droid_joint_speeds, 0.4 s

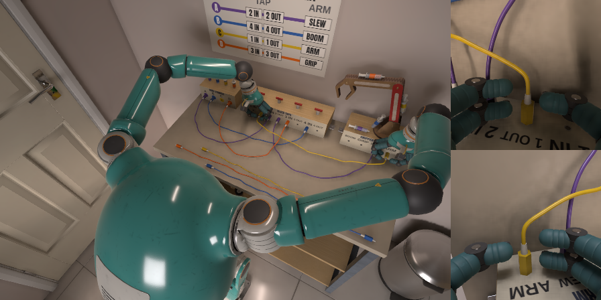R joints 114 85 -98 63 120 -80 -90, 573 -470 29, -1 19 -98, 2 98 19, 23, tips 0 -20 129, 12 20 130, -12 20 130. L joints 125 47 -94 84 110 -64 -33, 576 15 28, 4 -24 -97, 4 97 -24, 23, tips 0 21 129, 12 -20 131, -12 -20 131. Torso joints 366. Base. Camera -105 -336 826, 47 39 -79, 51 -85 -12

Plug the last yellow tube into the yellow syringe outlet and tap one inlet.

[0.06, 0.07, 0.03, 0.09, -0.03, -0.06, 0.05, 0.82, 0.000, 0.000, 0.000, 0.000, 0.000, 0.000, 0.000, 0.000, 0.000, 0.05, 0.04, 0.03, 0.07, 0.01, -0.05, 0.05, 0.82, 0.000, 0.000, 0.000, 0.000, 0.000, 0.000, 0.000, 0.000, 0.000, 0.000, 0.000, 0.000, 0.000]
